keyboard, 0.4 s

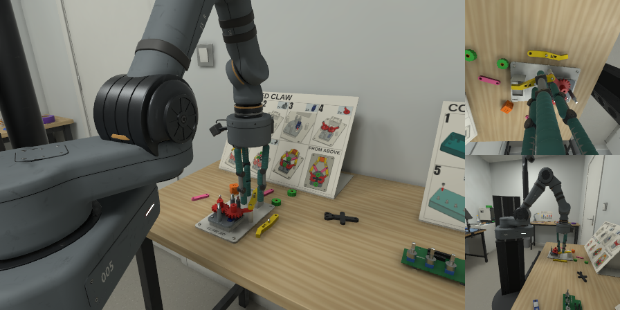R 32 331 629, 1 100 0, 24 0 -97, 32. Base. Camera 399, -1 34 94, 100 4 0

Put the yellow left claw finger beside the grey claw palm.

> d39 r16 s14 e15 x3
